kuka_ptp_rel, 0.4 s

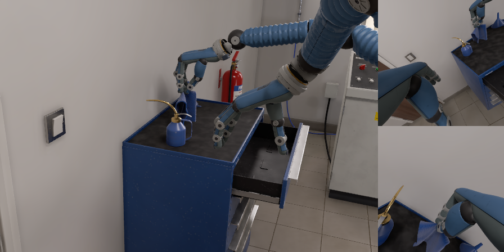R joints 113 41 42 50 -53 -25 -3, 989 -589 324, 28 -1 -96, 96 -1 28, 0, tips 26 62 198, 38 84 201, 7 82 199, -22 81 194. L joints 137 2 58 108 90 57 -77, 592 -100 338, 0 0 -100, -100 0 0, 154, tips 26 17 196, 37 -167 198, 7 -168 200, -22 -169 194. Torso joints 334. Camera 411 1042 840, 30 -88 -37, -94 -33 4

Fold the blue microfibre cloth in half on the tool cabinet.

R: PTP_REL {A1 0.25, A2 1.19, A3 -0.68, A4 2.38, A5 -0.39, A6 1.44, A7 0.17}
